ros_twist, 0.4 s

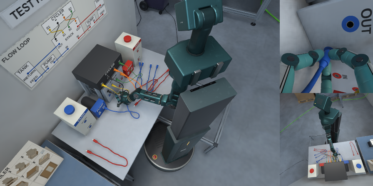R 389 336 864, 77 51 -38, 60 -41 68, 10, tips 0 -14 152, 11 6 152, -12 7 151. Base. Camera -347 330 2055, 49 -13 -86, -35 -93 -6

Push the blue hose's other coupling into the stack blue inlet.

twist: {linear: {x: -0.009, y: -0.003, z: 0.013}, angular: {x: 0.02, y: -0.03, z: 0.00}}
gripper: {position: 0.024}
thumb: {thumb_x: 0.000, thumb_y: 0.000, thumb_z: 0.000}
index: {index_x: 0.000, index_y: 0.000, index_z: 0.000}
middle: {middle_x: 0.000, middle_y: 0.000, middle_z: 0.000}
cmd_vel: {linear: {x: -0.001, y: 0.000}, angular: {z: 0.001}}
